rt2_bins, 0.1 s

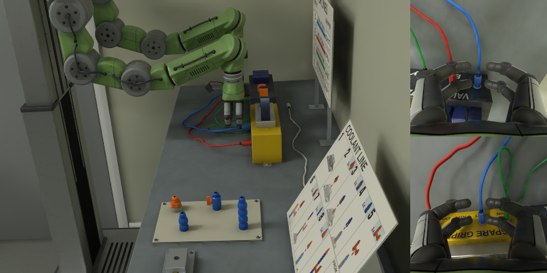R 549 -162 926, -1 1 -100, 9 100 1, 23, tips 18 -19 131, 18 19 131, -18 20 131, -18 -19 131. L 550 199 926, 0 0 -100, -7 100 0, 22, tips 19 19 131, 18 -19 130, -18 -19 131, -18 19 131. Base. Camera 593 -1754 1649, -8 90 -43, 100 6 -8

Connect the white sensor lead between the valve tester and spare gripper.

0 121 117 133 128 128 109 199 128 126 128 128 129 128 128 129 128 128 127 128 121 128 136 126 127 147 186 128 132 128 128 124 128 128 124 128 128 133 128 128 128 128
